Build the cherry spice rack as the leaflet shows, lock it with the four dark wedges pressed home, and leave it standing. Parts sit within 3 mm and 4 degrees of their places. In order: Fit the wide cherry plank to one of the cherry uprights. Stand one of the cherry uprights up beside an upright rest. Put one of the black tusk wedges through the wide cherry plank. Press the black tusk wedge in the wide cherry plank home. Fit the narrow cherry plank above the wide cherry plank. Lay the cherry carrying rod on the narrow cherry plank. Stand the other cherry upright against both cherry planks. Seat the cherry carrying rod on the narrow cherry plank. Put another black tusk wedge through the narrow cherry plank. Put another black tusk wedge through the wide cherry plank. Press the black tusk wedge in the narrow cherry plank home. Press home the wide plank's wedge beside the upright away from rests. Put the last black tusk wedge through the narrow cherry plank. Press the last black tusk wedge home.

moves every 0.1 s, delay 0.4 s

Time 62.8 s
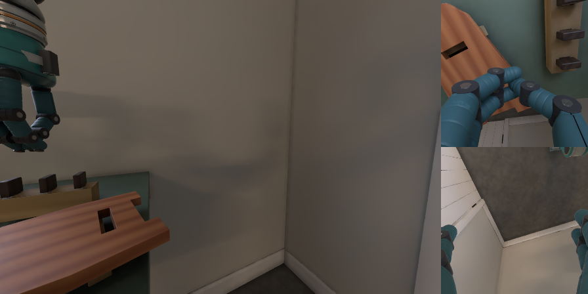C506 R595462287500600500401500485126t500425646i512574647m488574647e620428221 L425504302500600500475500597000t500502643i512500645m488499645e369446251 E491506

L464503499500497500500t500541485i500463489m500463489
L459504499500497500500t500515492i500479491m500480491
L455503499500497500500
L453503498500497500500t500503498
L453503498500497501500
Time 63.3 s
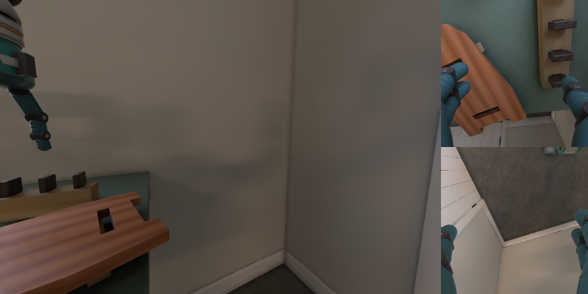C506 R595462287500600500401500485126t500425646i512574647m488574647e620428221 L410505302500600500471500596126t500584640i512423643m488422643e365448242 E491506

L453503498500497501500t500501499
L453503499500497501500
L453503500500497500500
L452504500500497500500
L452503499500497501500
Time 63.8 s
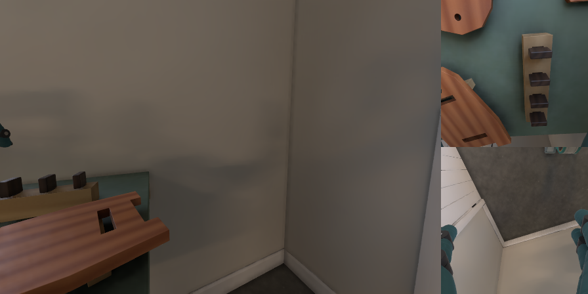C506 R595462287500600500401500485126t500425646i512574647m488574647e620428221 L387507301500600500467500594126t500591636i512411638m488412638e362450230 E491506

L453503499500497501500
L453503498500497501500
L453505498500497501500
L454506499
L456507500500498500500
